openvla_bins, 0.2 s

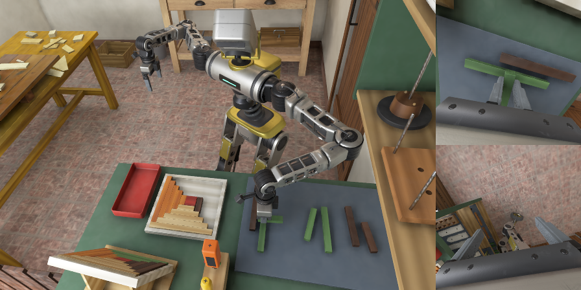R -318 -319 1550, 8 68 72, 27 -72 65, 110. L 163 255 1093, 8 69 72, 12 -73 68, 21. Base. Camera 1049, -8 -69 -72

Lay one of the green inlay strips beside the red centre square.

128 128 128 128 128 128 255 97 117 142 128 130 130 27 128 128 128
